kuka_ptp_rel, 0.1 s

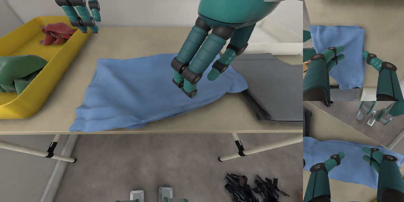R joints 75 47 -69 126 78 -91 -28, 323 -89 116, 0 0 -100, -52 86 0, 43, tips 0 -31 145, 12 30 146, -12 30 146. L joints 118 48 -117 97 -65 57 59, 470 133 160, 0 0 -100, 100 1 0, 43, tips 0 31 146, 12 -30 146, -12 -30 147. Torso joints 483. Base. Head 0 54. Camera 181 0 248, 58 0 -81, 0 -100 0

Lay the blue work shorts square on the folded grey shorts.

R: PTP_REL {A1 -0.20, A2 -0.40, A3 0.21, A4 -0.18, A5 -0.17, A6 -0.29, A7 3.85}
R: GRIP(43.7)
L: PTP_REL {A1 -0.36, A2 -0.75, A3 0.18, A4 -0.84, A5 0.08, A6 0.00, A7 -0.04}
L: GRIP(43.6)
